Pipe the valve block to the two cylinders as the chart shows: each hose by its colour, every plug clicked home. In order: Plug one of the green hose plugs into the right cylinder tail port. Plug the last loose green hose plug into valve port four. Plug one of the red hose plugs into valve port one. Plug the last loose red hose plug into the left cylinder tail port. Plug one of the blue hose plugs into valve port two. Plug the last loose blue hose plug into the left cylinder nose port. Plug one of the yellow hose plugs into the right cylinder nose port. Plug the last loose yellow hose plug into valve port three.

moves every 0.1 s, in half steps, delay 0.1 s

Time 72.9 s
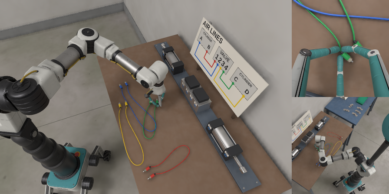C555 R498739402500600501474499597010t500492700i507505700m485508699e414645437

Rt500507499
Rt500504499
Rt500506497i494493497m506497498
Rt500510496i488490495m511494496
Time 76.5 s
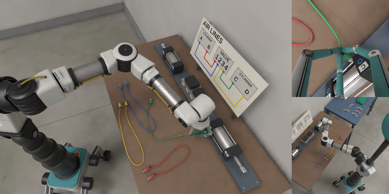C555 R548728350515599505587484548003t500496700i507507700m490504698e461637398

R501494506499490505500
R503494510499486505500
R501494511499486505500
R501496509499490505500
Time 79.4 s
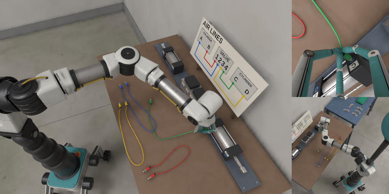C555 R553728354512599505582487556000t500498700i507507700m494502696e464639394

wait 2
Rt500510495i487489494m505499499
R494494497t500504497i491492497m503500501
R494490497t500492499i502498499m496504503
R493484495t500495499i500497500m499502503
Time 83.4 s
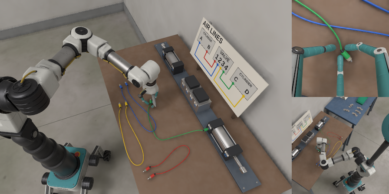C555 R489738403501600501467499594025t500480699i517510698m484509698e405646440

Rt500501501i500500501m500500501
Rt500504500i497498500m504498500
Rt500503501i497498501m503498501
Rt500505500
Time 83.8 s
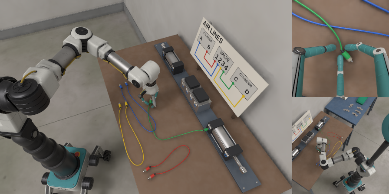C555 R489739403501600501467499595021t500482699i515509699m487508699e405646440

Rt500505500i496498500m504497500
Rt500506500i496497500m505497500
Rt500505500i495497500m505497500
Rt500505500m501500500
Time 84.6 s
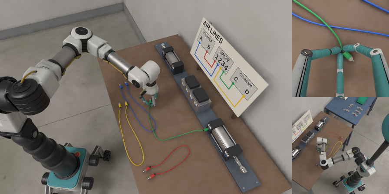C555 R489739403501600501467499595007t500495700i512507700m490505700e405646440

Rt500506497i489493496m511494496
Rt500503498i491494498m508496498
Ri494496498m505498498
Rt500504499i493495498m506497498
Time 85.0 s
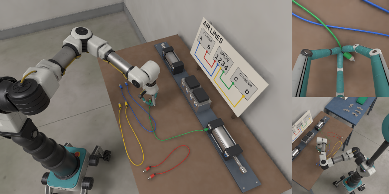C555 R489739403501600501467499595002t500496699i509506699m493503699e405646440

R497494499t500506498i491495497m507497497
R497478499
R499456498500502500500
R508430493501512502500
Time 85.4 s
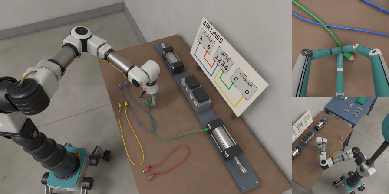C555 R489737403501600501467499595002t500496699i509505699m493503699e405646440

R522416485503528501500
R547432473505552501500
R566458462509576499500
R582478453511590499500
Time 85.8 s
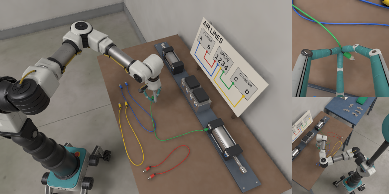C555 R493726401501600503485497599002t500496699i509505699m493503699e409639440

R590486451512598498500
R591490450511600496500
R591492453510600494500
R590492451509600492500m508496497
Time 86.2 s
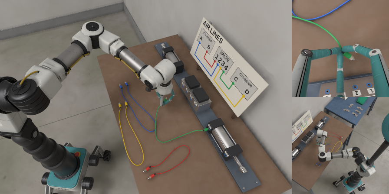C555 R508724394505600508539491592002t500496699i509505699m493503699e424635434

R589492454508598491500m507497497
R590500460506590490500
R590510472504578491500
R580520487503554494500
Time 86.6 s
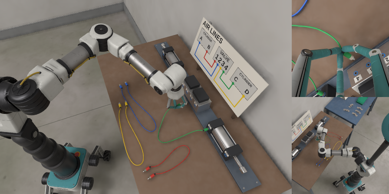C555 R524724388513599507580485558002t500496699i509505699m493503699e434634427

R564524498501532495500
R539518503
R517508502
R504500500
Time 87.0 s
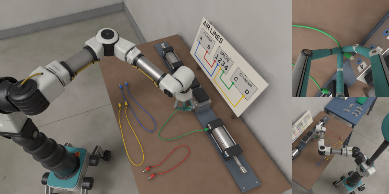C555 R535728387516599505589483542002t500496699i509505699m493503699e440637422

hold
hold
R504498500499496503500m508496497
R511498503499494505500t500507497i490494496
R518496503499494505500m509496496
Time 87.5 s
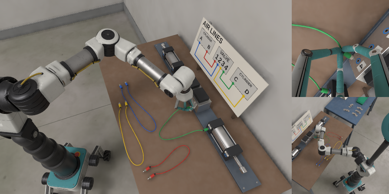C555 R535728388516599505589483542002t500496699i509505699m493503699e441637422

R522496506499494505500
R522494506m509496497
R520494507
R521496504
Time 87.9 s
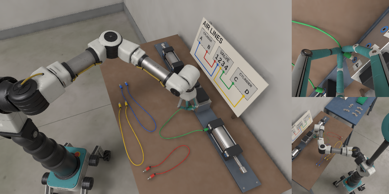C555 R539728389513599504588487545001t500496699i509505699m494503699e445638419

R522496506i489494496m510496496
R524496509t500510497i488494496m511496496
R525496511t500512496i486495495m512496495
R521496509t500514495m513497495
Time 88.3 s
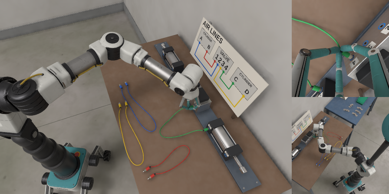C555 R541728389512599504588487546003t500492700i509501699m494499698e447638416

Ri486496494
R503498501
R494500497
R485500495
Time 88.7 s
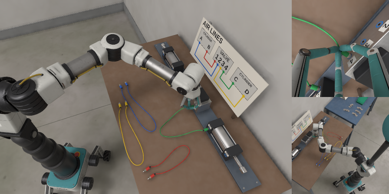C555 R542728390512599504588488546003t500491700i508499699m496496697e448638415

R482500492
hold
hold
Rt500507498i491495497m506499499
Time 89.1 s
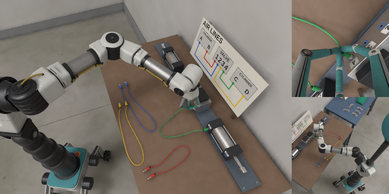C555 R541728389513599504588487546000t500496699i508504699m496499697e446638417

Rm506499498
Rm507498498
Rm507498498
Ri490493496
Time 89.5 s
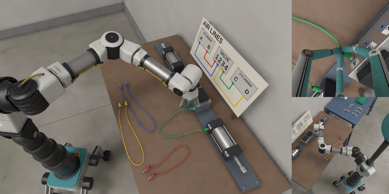C555 R541728389513599504588487546000t500498699i508506699m495501698e446638418

Rt500505498i491494497
Rt500499499i497497498m502501499
R498496497t500497500i497497499m500501500
R498492497t500488501i504501500m493506501
R494484494t500493501i501499500m497503501
R486462492t500490501i506502500m493505501
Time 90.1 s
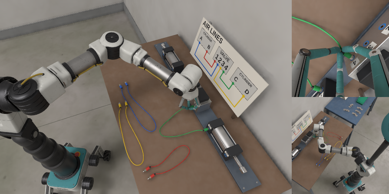C555 R540728389513599504588487546008t500490699i509506699m491505699e446637418

R475440489500494500500t500497500i503501500m497502500
R462432473500472500500t500493500i507504500m493504500e494478506
R451438454499444503500t500490500i509506500m490506500
R447462436499420503500t500488500i510506500m489506500
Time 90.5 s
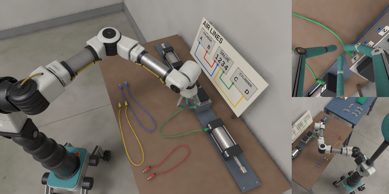C555 R537719386513599505584486553022t500482699i515509700m485509699e444634419

R449484428498404504500t500499500i501501500m499501500
R449500423497398502500t500498500i502501500m498501500
R447506424497394502500t500497500i503501500m498501500
R445508423497394502500
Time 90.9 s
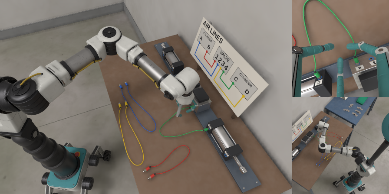C555 R528717375507599509546488588036t500475700i521512700m479512700e445632418

R443508424497392502500t500499500i502501500e525520474
R445506423497392502500t500499500i502501500m498501500e523522475
R447504424496392500500i501501500e519524480
R449506428496394500500
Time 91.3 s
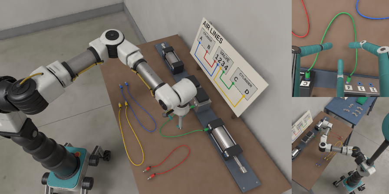C555 R520718362501600510488490599044t500472700i525514700m475514700e448633415

R448506429495394499500t500499500i501501500
R449506430496394498500t500499500
R448504429496392498500
R448504429496392498500
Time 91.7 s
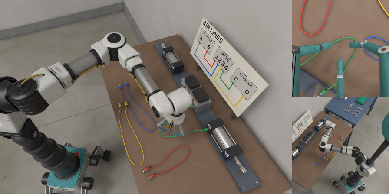C555 R512720350497600507434493575047t500470700i526515700m474515700e450636414

R448502429496392498500t500499500m499501500e512526484
R447504427498392497500
R446504422498392497500
R445510421498394497500
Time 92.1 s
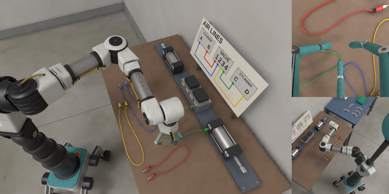C555 R504721338496600503403495523048t500469700i526515700m474515700e451639412

R445516423498394497500
R444520426501392497500
R445524428501392497500
R449526430501398497500
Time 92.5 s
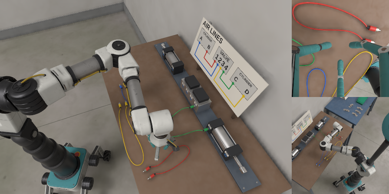C555 R496724326497600500407497464048t500469700i526515700m474515700e453642409

R454528436501406497500e523528464
R464522449501424497500
R474516462501442497500
R484508477502466499500
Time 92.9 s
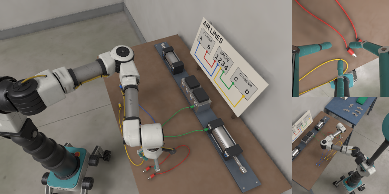C555 R489728316499600500436499424048t500469700i526515700m474515700e457646404

hold
R494500494500494500500
R496498498
hold
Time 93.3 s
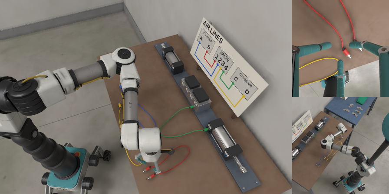C555 R488729315499600500444500417048t500469700i526515700m474515700e458647402

hold
R493516495500504500500t500505500i495497500m504497500
R486534492500508500500
R486550492500510500500t500505500m505497500
R487552494500508500500t500505500i496498500m505498500
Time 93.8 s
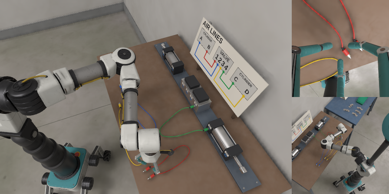C555 R487731314499600500443499418040t500473700i523513700m476513700e458647401

R491538496t500504499i495497499m504498499
R495520499t500508498i490494497m509495497
Rt500501500i498499500m502499500
Rt500504499i496497499m505497499
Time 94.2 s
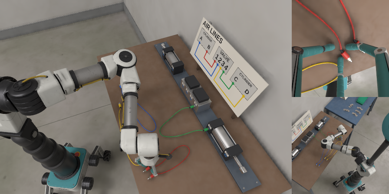C555 R486738313499600500440499420027t500480699i516509698m483510698e459648400

Rt500497502i505503502m496502502
Rt500498501
hold
hold
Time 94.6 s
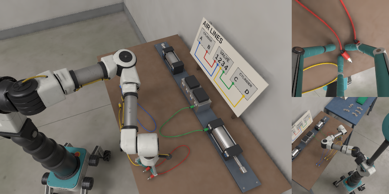C555 R486739313499600500440499420028t500479700i517510699m483510699e459648400

hold
hold
hold
R500498500t500503500i498499500m502499500
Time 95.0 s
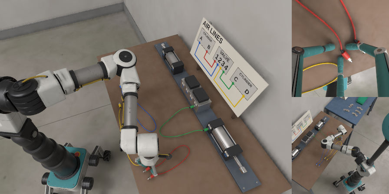C555 R486739313499600500440499420030t500479700i518511700m482511700e459648400

Rt500505498i494497498m506497498
Rt500502500i498499500m502499500
Rt500504500i496498500m504498500
Ri498498501m502498501
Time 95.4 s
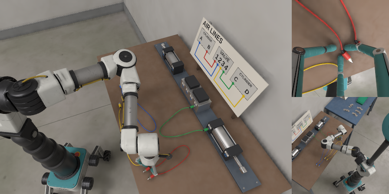C555 R486739314499600500440499420021t500483699i515509699m485509699e459648400

Rt500504500i496497500m504498500
Rt500504500i496497500m504497500
Rt500504500i496498500m504498500
Rt500504500i495498500m504498500
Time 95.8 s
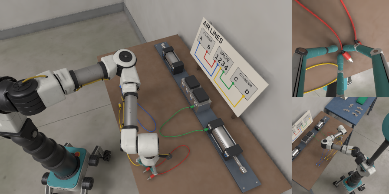C555 R486739314499600500440499420014t500487699i512506700m488507700e459648400

Rt500504501i495498500m500501500
Rt500504500i499500499m500500499
Rt500505500
Rt500506499
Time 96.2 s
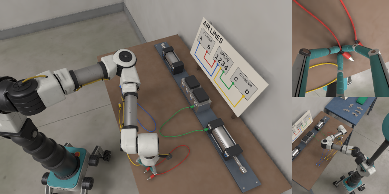C555 R486739314499600500440499420009t500492700i510505700m488507700e459648400

Rt500505500m501500500
Rt500505500
Rt500505500i500499500
Rt500504498i496496498m505498498
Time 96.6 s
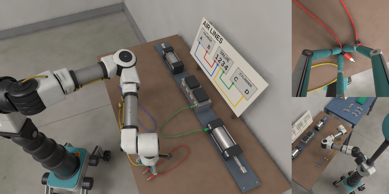C555 R487739314499600500440499420007t500497700i510507699m488506700e459648400

R497498499t500508496i490493496m510494496
Rt500510495i487491495m512493495
Rt500507497i491493497m506497498
Rt500506498
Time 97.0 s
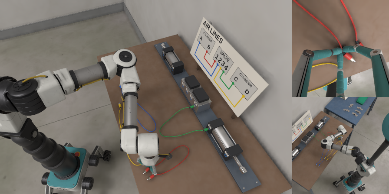C555 R486739314499600500440499420000t500499699i509507699m494502697e459648400

Rm503500500
hold
Rt500503498i494494498m502501500
Rt500494499i500498499m496504501
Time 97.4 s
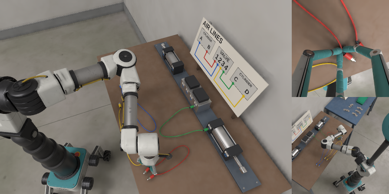C555 R486739314499600500440499420000t500499699i509507699m495501697e459648401

Rt500485500i506501500m490508502
Rt500484501i507503501m489508502
Rt500488501i507504501
Ri503502500
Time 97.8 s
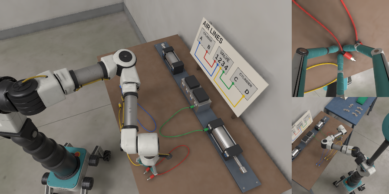C555 R486739314499600500440499420018t500485699i514508699m486508699e459648401

Rt500499500i501501500
hold
hold
R495496496
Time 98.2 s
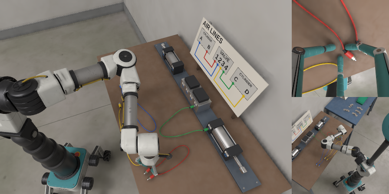C555 R486739314499600500440499420026t500480700i517510699m483509699e459648401

R494496494500498500500
R492496491
R493496492502496499500
R493498492
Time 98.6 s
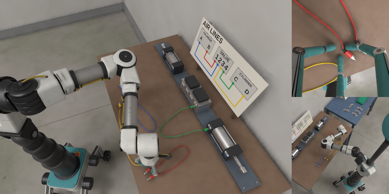C555 R486738313499600500441499419026t500480700i517510700m483509699e459648400

hold
hold
hold
Rt500504500i497498500m503499500
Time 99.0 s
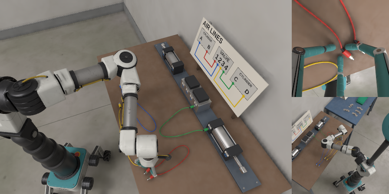C555 R486739313499600501442500419026t500480700i517510700m483509699e459648399

Rt500506500i496497500m504498500
Ri495497500m504498500
Rt500506500i495498500m504498500
Rt500505500i495498500m504498500
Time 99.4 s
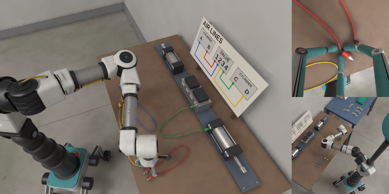C555 R486739313499600501442500419017t500486700i513507700m487508699e459648399

Rt500506500i499500500m501500500
Rt500506500m500500499
Rt500506499m500500499
Rt500506500
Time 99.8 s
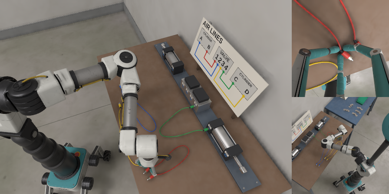C555 R486738312499600501442500419011t500493700i512507700m487507700e459648399

Rt500505500
Rt500505500
Rt500503498i495496498m503498499
Rt500507497i489492496m509495497
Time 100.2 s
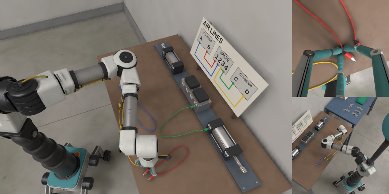C555 R486739313499600501442500419007t500499700i512508700m488507699e459648399

Rt500509496i487491495m512493496
Rt500506498i491494497m506497499
Rt500504499i495495499m500500501
Rt500505498i493494497m500501500
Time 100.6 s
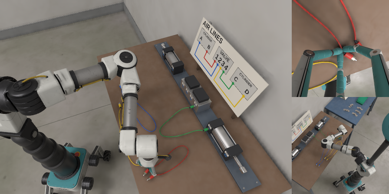C555 R486739313499600501442500419000t500499699i509507699m495502697e459648399

Rt500507497i491493497m502500499
Rm503499499
hold
R497496499
